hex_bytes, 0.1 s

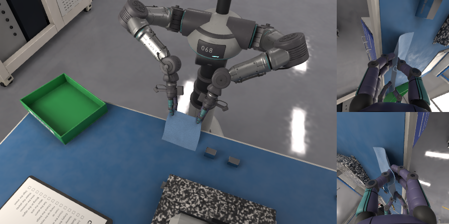R 31 706 561, 6 84 -54, 30 50 81, 0, tips 0 -3 96, 8 2 97, -8 1 97. L 125 706 527, -37 85 -39, -30 -50 -81, 0, tips 0 6 97, 8 -2 97, -8 -1 98. Camera 1622, 2 78 62, 100 -2 0

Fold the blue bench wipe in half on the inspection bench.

7DF77E79173B7F48BDFFF8008008008008008008008008007F78B479E8F9822863FFF800800800800800800800800800
